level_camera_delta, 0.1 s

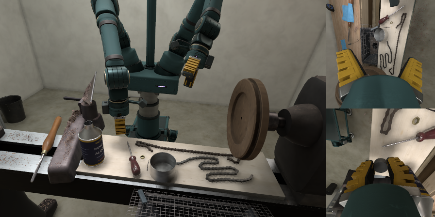R -135 425 577, 0 100 0, 23 0 -97, 27. L 94 237 591, -32 79 -53, 17 60 79, 87. Camera 517, 3 50 86, 100 -6 0

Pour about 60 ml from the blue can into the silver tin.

R500499501500500500477 L500500500500500500501
